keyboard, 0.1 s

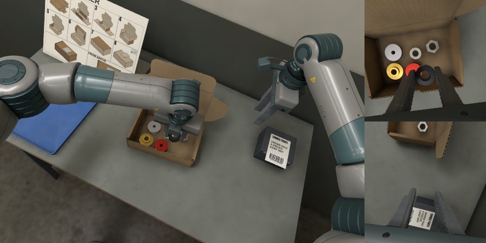R 314 571 370, -5 100 1, 27 0 96, 39. L 73 691 342, 3 99 12, 96 0 -29, 39. Camera 806, 12 86 49, 99 -14 0

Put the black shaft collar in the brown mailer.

L> d4 f16 s2 x9
